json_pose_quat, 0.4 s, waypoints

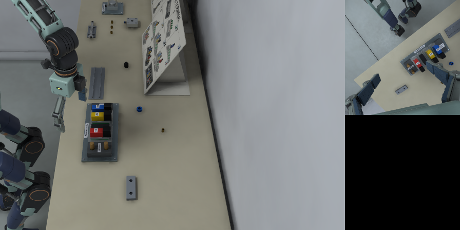R 326 -292 207, -1 0 -100, 59 81 -1, 138. Camera 274 -1237 1157, 27 65 -71, 94 -32 7
{"arm": {"position": [0.326, -0.292, 0.207], "rotation": [0.004, -0.311, -0.950, 0.002], "gripper": 0.138}}

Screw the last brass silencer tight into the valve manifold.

{"done": true}
